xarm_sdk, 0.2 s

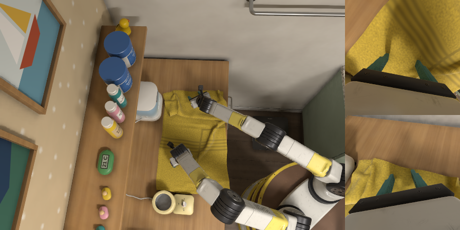R 907 17 898, 58 -15 -80, -25 -97 0, 55. L 663 325 898, 4 -1 -100, -21 -98 1, 88. Camera 387 450 2526, 30 -15 -94, -64 -76 -8
right.set_servo_cartesian([906.6, 17.0, 898.0, 179.8, -37.1, -14.1])
right.set_gripper_position(426)
left.set_servo_cartesian([662.7, 325.3, 897.7, 179.7, -2.6, -11.9])
left.set_gripper_position(681)

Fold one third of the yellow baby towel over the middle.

right.set_servo_cartesian([906.1, 16.8, 895.0, 179.8, -37.1, -14.1])
right.set_gripper_position(348)
left.set_servo_cartesian([662.9, 325.3, 897.5, 179.7, -2.6, -11.9])
